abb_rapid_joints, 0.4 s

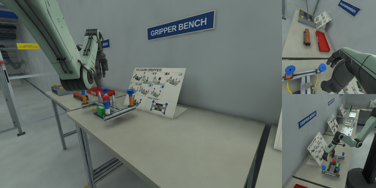R joints -19 29 101 1 -93 -1, 675 228 1090, 0 0 -100, 94 35 0, 62, tips 19 16 148, 31 96 150, 8 96 150, -13 48 80. Torso joints 756. Base. Camera -126 -319 1193, 92 31 -26, 30 -95 -7
MoveAbsJ [-18.9,28.6,101.0,0.9,-92.9,-1.4], vmax, fine, tool0;
g_MoveTo 61.8;
Set_thumb [19.2,15.6,148.3];
Set_index [31.3,96.4,150.4];
Set_middle [8.1,96.5,149.9];
Set_ring [-13.3,48.0,79.6];
Set_torso [756.0];
Set_base [0.0,0.0,0.0];

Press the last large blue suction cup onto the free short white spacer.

Stop;
